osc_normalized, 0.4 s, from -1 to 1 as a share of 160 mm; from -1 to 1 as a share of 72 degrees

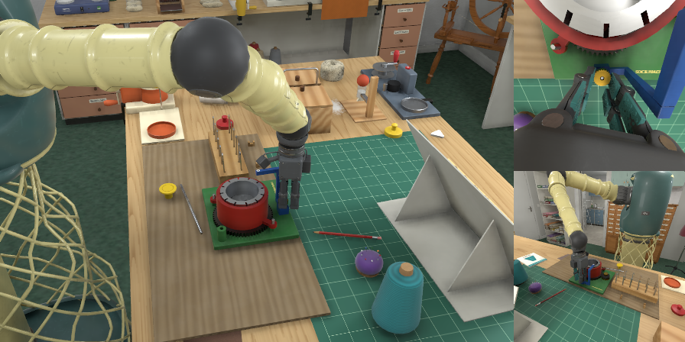R 700 -334 73, 0 0 -100, 45 89 0, 25. Base. Camera 218 -1276 919, 31 75 -58, 92 -38 0

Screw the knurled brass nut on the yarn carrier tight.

[-0.023, -0.025, 0.000, 0.000, 0.000, -0.282, 0.62, 0.000, 0.000, 0.000]
